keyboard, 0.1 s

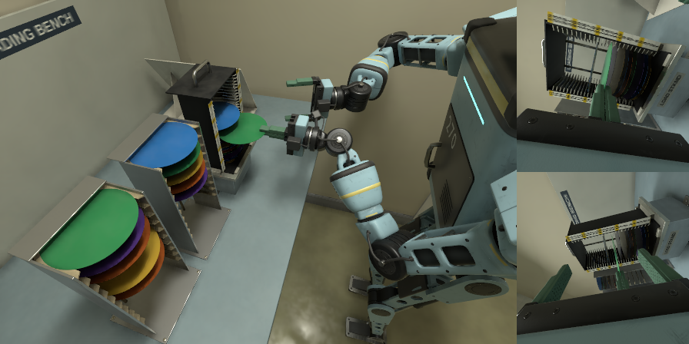R 77 434 695, -100 0 -6, 0 100 0, 110. L -3 462 596, -95 0 32, 0 100 0, 0. Base. Camera 694, -3 73 68, 100 4 0

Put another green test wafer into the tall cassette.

L> a4 r1 w1
